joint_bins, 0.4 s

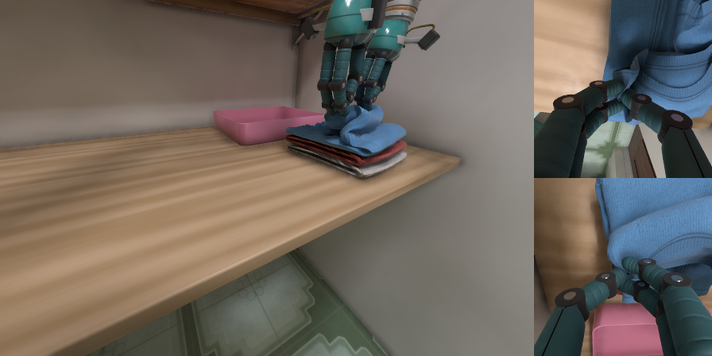R joints 110 51 -73 54 100 -90 -104, 657 -213 908, -1 14 -99, -66 75 11, 0, tips 0 -5 146, 12 7 149, -12 0 145. L joints 141 20 -112 68 -52 63 17, 538 -116 915, 9 -9 -99, 67 -73 12, 0, tips 0 6 147, 12 -7 148, -12 -5 147. Torso joints 399. Base. Head 2 28. Camera 189 3 953, 88 3 -47, 3 -100 0

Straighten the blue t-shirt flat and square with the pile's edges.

128 125 131 122 128 132 125 0 128 128 128 128 128 128 128 128 128 124 130 129 120 129 132 119 0 128 128 128 128 128 128 128 128 128 128 128 128 128 128 128
